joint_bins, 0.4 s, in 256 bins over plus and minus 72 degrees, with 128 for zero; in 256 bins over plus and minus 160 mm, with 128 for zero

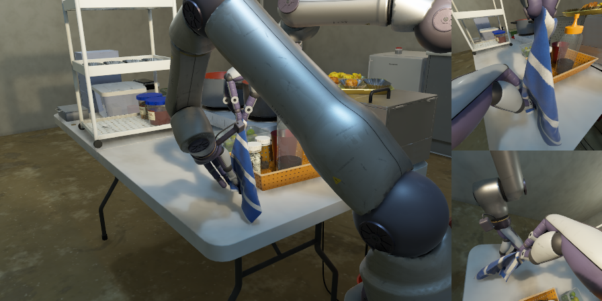R joints -48 63 42 9 53 -33, 501 294 267, 2 10 -100, 25 96 10, 0, tips 17 42 138, 23 55 138, 6 53 139, -12 53 134. L joints 25 28 104 70 24 -79, 515 314 101, 11 -49 -86, -99 -9 -8, 0, tips 17 -43 138, 23 -58 139, 5 -55 140, -12 -53 134. Camera -368 519 481, 93 -20 -32, -22 -98 -3

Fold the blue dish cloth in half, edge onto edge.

129 127 130 129 127 127 0 128 128 128 128 128 128 128 128 128 128 128 128 127 126 129 119 126 136 1 129 116 123 128 134 126 128 131 126 128 128 128
